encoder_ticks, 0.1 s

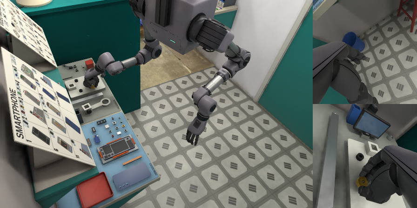R joints -21 -2 117 -28 -70 48, 339 -336 896, 1 0 -100, 70 -71 1, 15, tips 11 33 123, 22 64 125, 5 62 125, -12 42 56, -28 39 51. L joints -57 7 126 0 -51 0, 82 305 826, -33 10 -94, -94 8 34, 96, tips 15 12 123, 26 -105 124, 5 -106 125, -16 -106 122, -40 -102 103. Torso joints 569. Base. Camera 794 649 1857, -50 -47 -73, -72 69 5
1812,2029,3378,1726,1256,2596,15,11,33,123,22,64,125,5,62,125,-12,42,56,-28,39,51,1395,2127,3482,2044,1464,2048,96,15,12,123,26,-105,124,5,-106,125,-16,-106,122,-40,-102,103,569,0,0,2048

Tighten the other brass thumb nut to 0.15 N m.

1815,2024,3375,1719,1252,2600,0,21,61,111,21,48,119,5,48,119,-12,43,56,-28,40,50,1394,2129,3482,2045,1464,2049,96,15,12,123,26,-105,124,5,-106,125,-16,-106,122,-40,-102,103,569,0,0,2048
